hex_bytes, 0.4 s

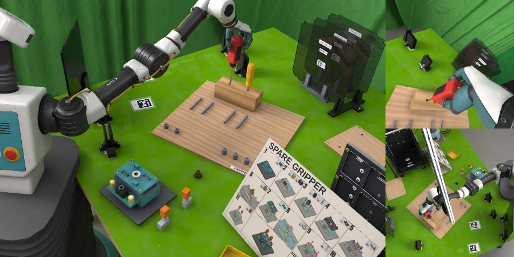R 192 832 1454, 0 100 0, 78 0 63, 36, tips 15 20 124, 22 71 126, 4 71 126, -13 66 122, -28 67 109. Base. Camera 1088, 2 66 75, 100 -3 0

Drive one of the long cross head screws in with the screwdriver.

812800747800800800C8A800800800800800800800800800800800800800800800800800800
